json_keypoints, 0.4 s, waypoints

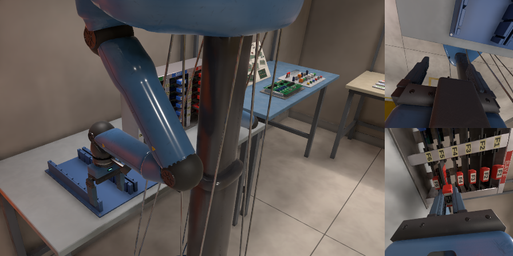R 327 -615 121, 100 -1 0, 0 0 100, 20. L 150 216 124, 0 0 -100, 0 -100 0, 94. Base. Camera -558 673 792, 56 -69 -45, -76 -65 5
{"right": {"points": [206.8, -614.0, 120.2, 326.9, -615.3, 101.0, 326.7, -615.2, 140.5]}, "left": {"points": [150.5, 215.2, 244.2, 150.4, 158.5, 124.0, 150.3, 272.5, 124.3]}, "base": [0.0, 0.0, 0.000]}

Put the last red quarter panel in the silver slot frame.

{"right": {"points": [291.7, -614.2, 120.2, 411.7, -615.6, 111.2, 411.6, -615.5, 131.2]}, "left": {"points": [150.9, 215.6, 244.0, 150.8, 158.9, 123.9, 150.7, 272.9, 124.2]}, "base": [0.1, 0.0, 0.000]}
